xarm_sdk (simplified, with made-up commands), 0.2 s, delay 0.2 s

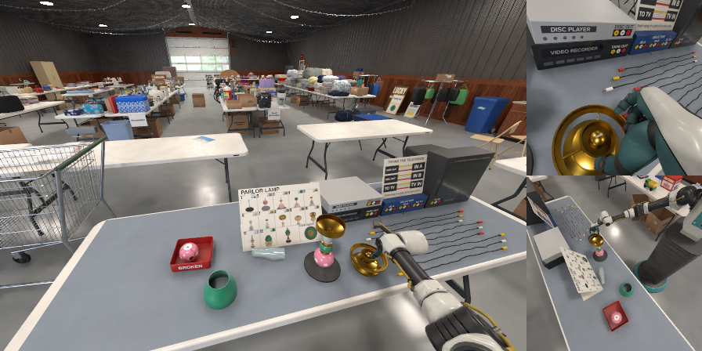R 437 -710 862, 29 16 -94, 49 -87 0, 48, tips 15 4 124, 15 90 126, 6 44 74, -10 40 66, -21 39 60. Base. Camera 80 -43 1530, 81 -35 -47, -40 -92 0
arm.set_servo_cartesian([437.0, -709.8, 862.2, 179.9, -19.6, 29.5])
arm.set_gripper_position(425)
arm.move_thumb(14.7, 4.1, 124.4)
arm.move_index(15.1, 90.5, 125.6)
arm.move_middle(6.0, 43.8, 74.5)
arm.move_ring(-9.9, 40.2, 65.8)
arm.move_little(-21.2, 38.7, 59.8)
base.move(0.0, 0.0, 0.0)

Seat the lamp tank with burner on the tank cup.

arm.set_servo_cartesian([448.3, -702.4, 824.0, 179.9, -19.6, 29.4])
arm.set_gripper_position(470)
arm.move_thumb(14.8, 0.2, 124.1)
arm.move_index(15.2, 93.3, 125.3)
arm.move_middle(6.0, 43.8, 74.6)
arm.move_ring(-10.0, 40.2, 65.5)
arm.move_little(-20.9, 38.7, 59.8)
base.move(0.0, 0.1, 0.0)
